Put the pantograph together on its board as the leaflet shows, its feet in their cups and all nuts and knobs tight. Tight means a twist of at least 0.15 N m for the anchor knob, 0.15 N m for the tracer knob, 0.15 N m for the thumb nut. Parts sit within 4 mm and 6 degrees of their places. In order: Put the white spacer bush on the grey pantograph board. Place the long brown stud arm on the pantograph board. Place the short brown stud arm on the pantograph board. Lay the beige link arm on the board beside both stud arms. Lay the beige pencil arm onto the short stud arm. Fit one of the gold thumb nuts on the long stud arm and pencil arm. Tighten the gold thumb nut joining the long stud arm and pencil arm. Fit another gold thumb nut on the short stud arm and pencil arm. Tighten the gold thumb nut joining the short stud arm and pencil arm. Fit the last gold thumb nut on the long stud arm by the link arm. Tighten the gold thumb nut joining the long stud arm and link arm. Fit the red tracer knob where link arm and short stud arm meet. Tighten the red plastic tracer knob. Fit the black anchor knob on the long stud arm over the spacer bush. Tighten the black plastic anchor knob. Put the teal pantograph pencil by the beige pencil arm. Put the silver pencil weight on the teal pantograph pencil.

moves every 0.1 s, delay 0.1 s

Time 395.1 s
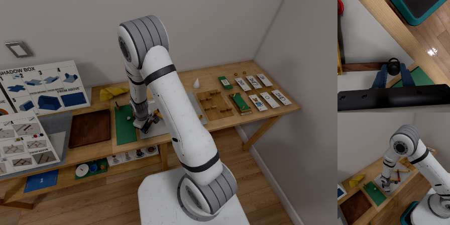C552 R465688365499600501460500408032e485544336 E486553

hold
hold
R500500500500494500500
R500500500500473500500
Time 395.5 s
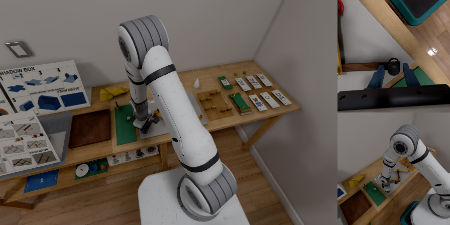C552 R465688365499600501461500408041e485544336 E486553

R500499500500451500500
R500499500500441500500
R500500499500439500500
R500500499500439500500
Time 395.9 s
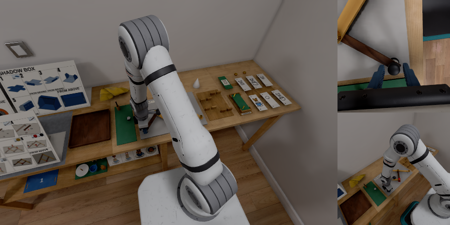C552 R464688365499600500530500405041e485544336 E486553

R500500500500439500500
R501500500500440500500
R501500500500440500500
R500500500500439500500
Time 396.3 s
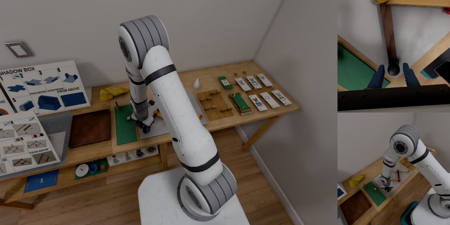C552 R464688364499600499593500464041e485544336 E486553

R499500500500439500500
R500500500500439500500
R500499500500439500500
R501499500500439500500
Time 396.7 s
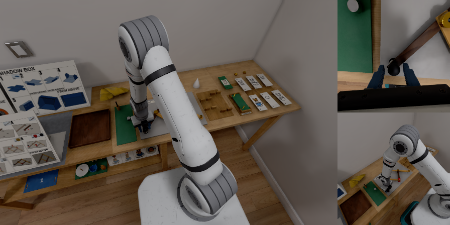C552 R464688363500600499586500551041e485544336 E486553

R500500500500445500500
R500500499500467500500
R500500499500488500500
hold
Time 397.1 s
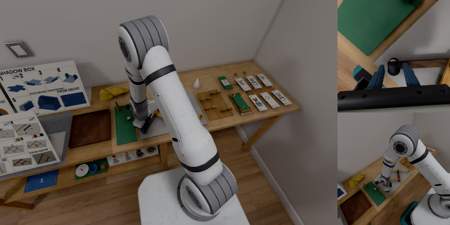C552 R465688363501600499540501592041e485544336 E486553

hold
R500500501
hold
hold
R500500500500500500494
